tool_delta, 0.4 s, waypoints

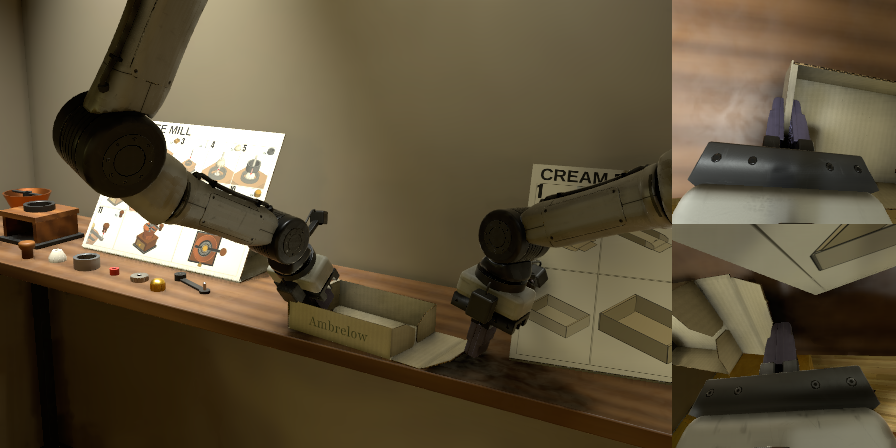R 210 409 965, -20 97 15, 78 24 -57, 0. L -16 413 1148, 38 77 52, 80 1 -59, 6. Base. Camera 440, 1 24 97, 100 -2 0

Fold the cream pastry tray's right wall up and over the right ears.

R500479501521500500515 L496502505499503500494 B500500500
